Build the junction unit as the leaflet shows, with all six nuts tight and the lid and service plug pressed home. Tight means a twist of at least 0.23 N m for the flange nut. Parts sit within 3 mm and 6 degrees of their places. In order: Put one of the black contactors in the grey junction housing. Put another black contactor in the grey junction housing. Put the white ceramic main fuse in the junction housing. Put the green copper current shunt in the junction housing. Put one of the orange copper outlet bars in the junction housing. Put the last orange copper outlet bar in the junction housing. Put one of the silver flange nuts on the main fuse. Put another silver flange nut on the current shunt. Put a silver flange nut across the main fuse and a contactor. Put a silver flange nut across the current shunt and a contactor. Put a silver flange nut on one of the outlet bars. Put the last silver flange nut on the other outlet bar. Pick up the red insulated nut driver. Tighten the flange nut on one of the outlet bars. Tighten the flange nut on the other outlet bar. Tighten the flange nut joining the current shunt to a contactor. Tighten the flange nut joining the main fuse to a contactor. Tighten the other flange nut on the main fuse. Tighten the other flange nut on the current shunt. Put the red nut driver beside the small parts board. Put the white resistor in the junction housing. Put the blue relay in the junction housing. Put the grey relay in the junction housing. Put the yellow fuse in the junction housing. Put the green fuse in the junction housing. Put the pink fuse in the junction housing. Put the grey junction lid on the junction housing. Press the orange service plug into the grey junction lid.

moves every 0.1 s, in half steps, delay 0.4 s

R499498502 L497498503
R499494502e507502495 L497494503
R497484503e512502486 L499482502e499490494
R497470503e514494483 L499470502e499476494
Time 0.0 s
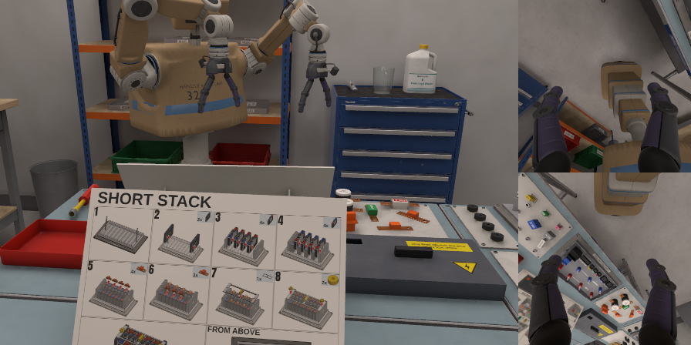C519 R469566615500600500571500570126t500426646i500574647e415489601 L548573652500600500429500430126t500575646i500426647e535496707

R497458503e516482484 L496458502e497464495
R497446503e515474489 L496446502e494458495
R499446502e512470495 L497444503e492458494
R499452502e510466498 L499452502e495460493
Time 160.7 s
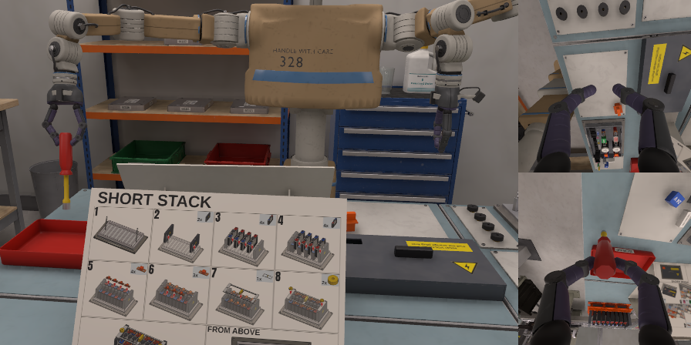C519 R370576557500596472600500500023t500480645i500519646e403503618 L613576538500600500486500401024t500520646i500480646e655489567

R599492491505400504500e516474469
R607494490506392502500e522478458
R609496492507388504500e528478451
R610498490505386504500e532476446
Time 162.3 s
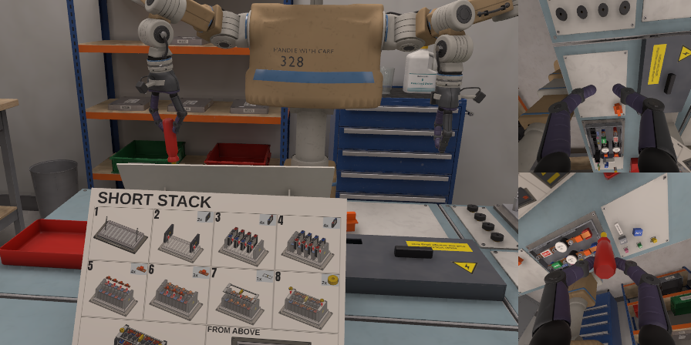C519 R447568548504599511406500534023t500480645i500519646e430481589 L613576538500600500486500401024t500520646i500480646e655489567

R571504496496426499500e548500477
R543514499497456497500e530506483
R514522502498484499500
R497516503
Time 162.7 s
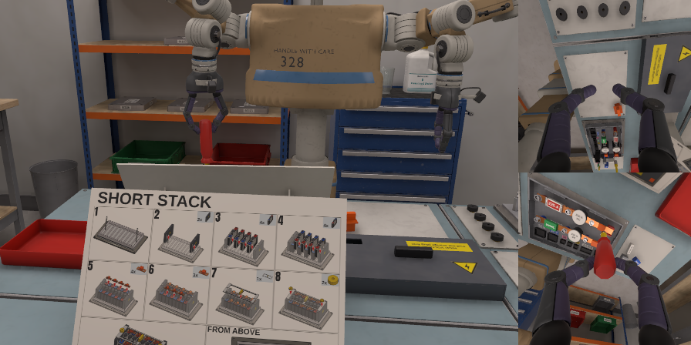C519 R470568546497600507411500454023t500480645i500519646e443477582 L614576538500600500486500401024t500520646i500480646e655489567

hold
R497496503
R500496503
hold
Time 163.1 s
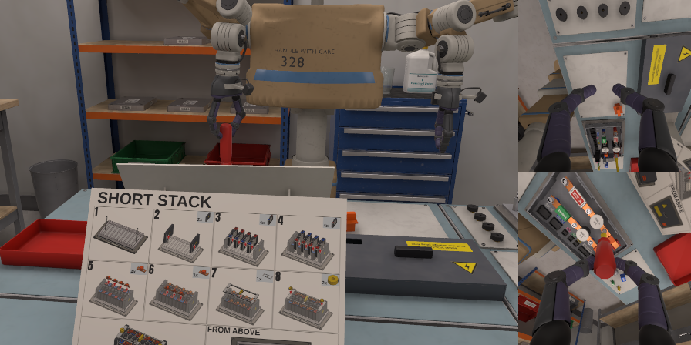C519 R478572545495600504427500431023t500480645i500519646e447479579 L614576538500600500486500401024t500520646i500480646e655489567

hold
hold
hold
hold
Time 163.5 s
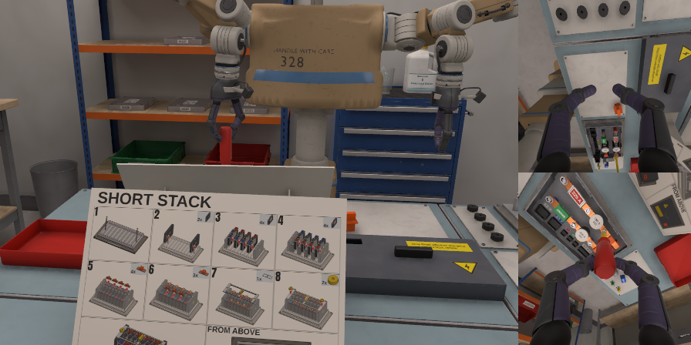C519 R477572545496600504427500432023t500480645i500519646e447479579 L614576538500600500486500401024t500520646i500480646e655489567

R500498500
R500500497
R500500497
hold
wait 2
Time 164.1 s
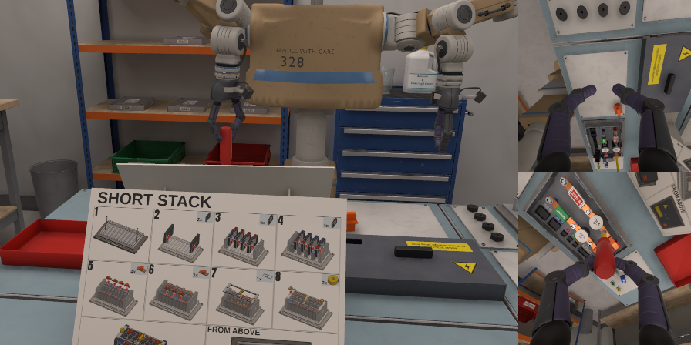C519 R478572544496600504427500432023t500480645i500519646e447479579 L614576538500600500486500401024t500520646i500480646e655489567

R497498503
R497502503
R499504504
R500506503
hold
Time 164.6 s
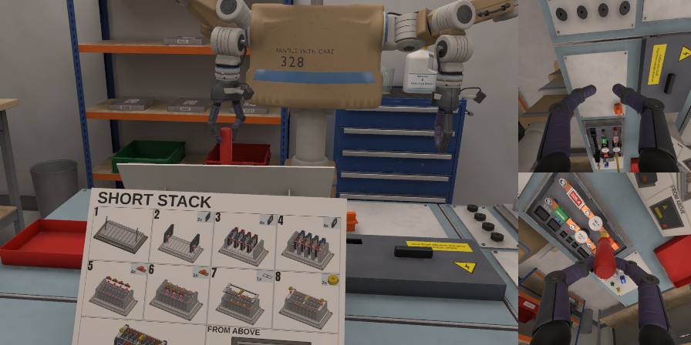C519 R478573544496600504427500432023t500480645i500519646e448479579 L614576538500600500486500401024t500520646i500480646e655489567

hold
hold
hold
hold
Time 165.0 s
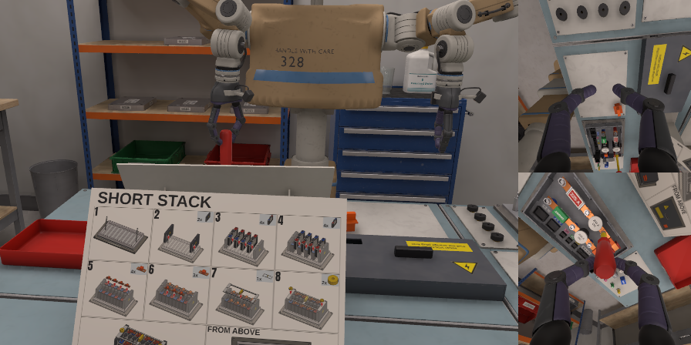C519 R478574544496600504427500432023t500480645i500519646e448480578 L614576538500600500486500401024t500520646i500480646e655489567

R495498506
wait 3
R496500507496506499500t500528486i500460477
R496502515494518498500t500522490i500467484
R497502513496554499500t500517493i500474489
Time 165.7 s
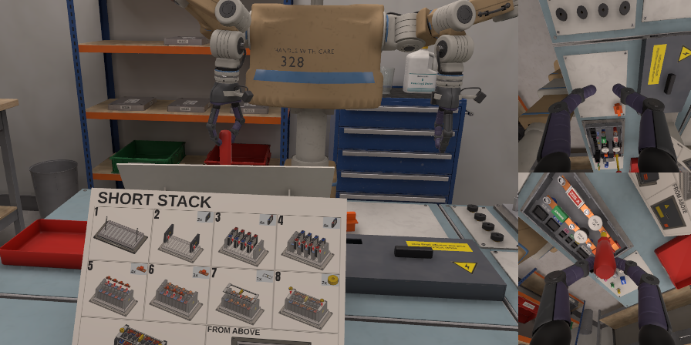C519 R477574544496600504427500432023t500480645i500519646e447480579 L614576538500600500486500401024t500520646i500480646e655489567

R499502507497590500500t500514495i500478492
R500502503500608500500t500512496i500480493
R500500503500612500500t500511496i500482493
R500500503500612500500t500510497i500484495
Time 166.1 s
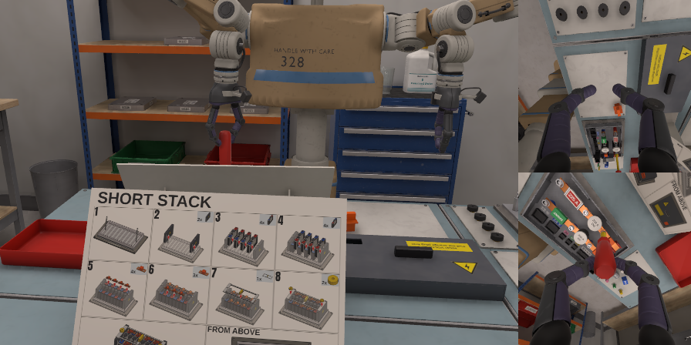C519 R477575546497600502420498440023t500480645i500519646e444481579 L614576538500600500486500401024t500520646i500480646e655489567

R497500503500612500500t500509497i500486495e494514498
R497500503500612500500i500487496e500500500
R500500503500614500500t500508497
R500500503500612500500i500488496e493512499
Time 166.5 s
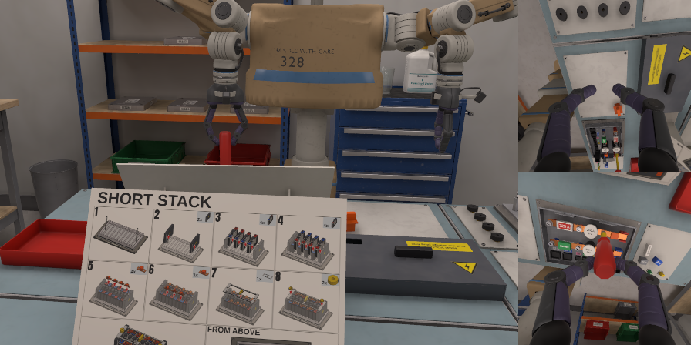C519 R477575546499600503401498516024t500479645i500520646e442486579 L614576538500600500486500401024t500520646i500480646e655489567

R499500502500612500500e497504500
R497500503500612500500t500508498
R497500503500612500500t500510497i500486495e493512499
R497500503500612500500i500485495e496500502
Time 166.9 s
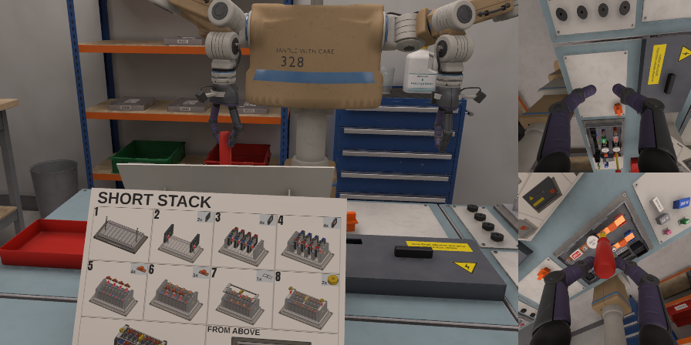C519 R478575545502600503446498584025t500479646i500520647e440487579 L614576538500600500486500401024t500520646i500480646e655489567

R499500502500610500500
R497500503500614500500e498506499
R497500503500614500500e500500500
R497500503500612500500e503498500
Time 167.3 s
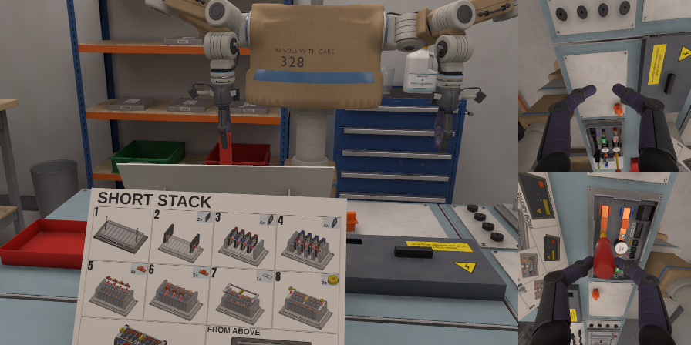C519 R477575545503600501526499596024t500478646i500519646e438487580 L614576538500600500486500401024t500520646i500480646e655489567

R497500503500612500500
R497500503500610500500e505500497
R497500503500612500500e508496496
R497500503500614500500e511494496
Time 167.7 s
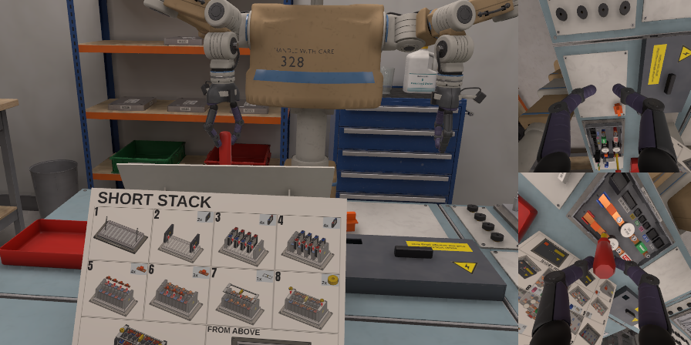C519 R477575545503600498590499544024t500478646i500519646e437487580 L614576538500600500486500401024t500520646i500480646e655489567

R497500503500612500500e512496495
R496500505500612500500e512496495
R496500505500610500500e512496495
R498500506500612500500
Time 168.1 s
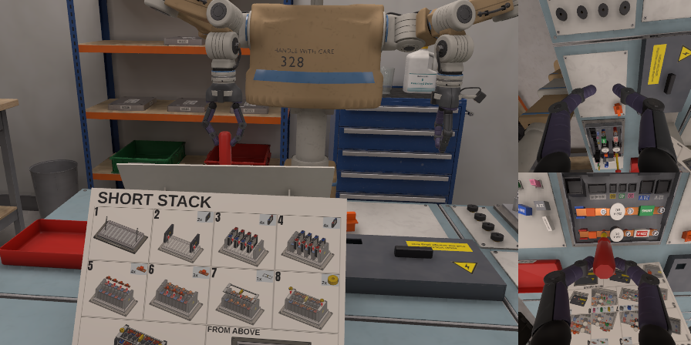C519 R477576545500600496593498463024t500478646i500519646e438487580 L614576538500600500486500401024t500520646i500480646e655489567

R499500504500604500500e509510492
R497500503500564500500
R497500503500524500500
hold
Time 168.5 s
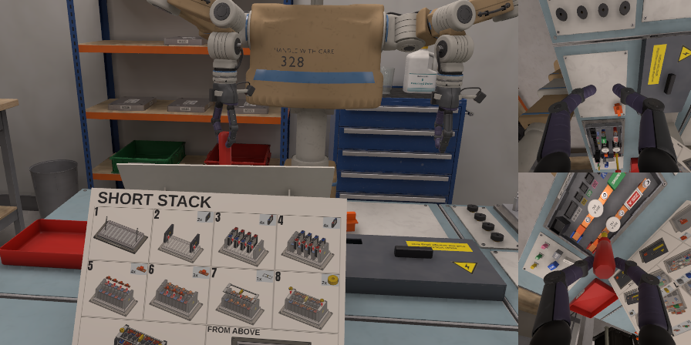C519 R477575545498600497534498406024t500478646i500519646e440486579 L614576538500600500486500401024t500520646i500480646e655489567

hold
Rt500507498i500490497
Rt500503499i500496499
Rt500499500i500501500
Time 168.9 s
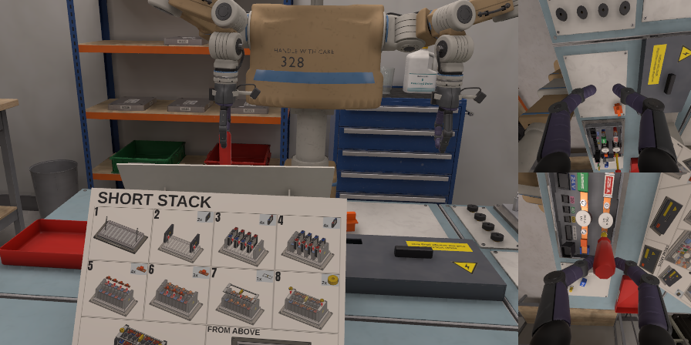C519 R477576545497600498495498400024t500478646i500519646e440487579 L614576538500600500486500401024t500520646i500480646e655489567

Rt500497500i500503500
Rt500495500i500505500
Rt500494500i500507500
Rt500497500i500505500
hold
R499498504500496500500
R499498504500484500500
